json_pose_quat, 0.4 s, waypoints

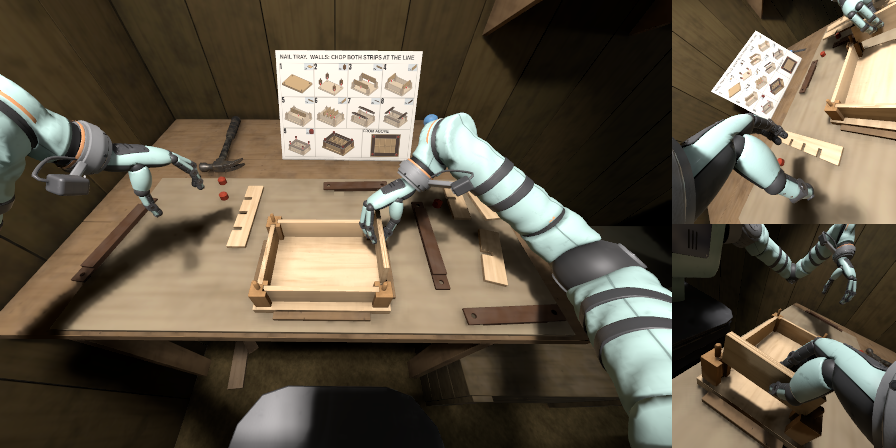R 418 -77 102, -40 4 -91, -3 100 5, 4, tips 12 30 104, 19 47 105, 5 46 105. L 444 280 182, 0 -1 -100, -87 50 0, 66, tips 13 0 105, 20 -79 105, 6 -79 105. Base. Head 1 42. Camera 153 2 463, 63 1 -77, 1 -100 0
{"right": {"position": [0.418, -0.077, 0.102], "rotation": [0.205, 0.022, -0.978, -0.023], "gripper": 0.004, "thumb": [0.012, 0.030, 0.104], "index": [0.019, 0.047, 0.105], "middle": [0.005, 0.046, 0.105]}, "left": {"position": [0.444, 0.280, 0.182], "rotation": [0.003, 0.502, -0.865, 0.001], "gripper": 0.066, "thumb": [0.013, 0.000, 0.105], "index": [0.020, -0.079, 0.105], "middle": [0.006, -0.079, 0.105]}, "base": [0.000, 0.000, 0.000], "head": [0.009, 0.733]}

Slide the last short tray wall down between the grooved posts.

{"right": {"position": [0.416, -0.078, 0.099], "rotation": [0.189, 0.023, -0.981, -0.022], "gripper": 0.000, "thumb": [0.014, 0.049, 0.097], "index": [0.018, 0.037, 0.102], "middle": [0.005, 0.037, 0.101]}, "left": {"index": [0.020, -0.080, 0.105]}, "head": [0.011, 0.733]}
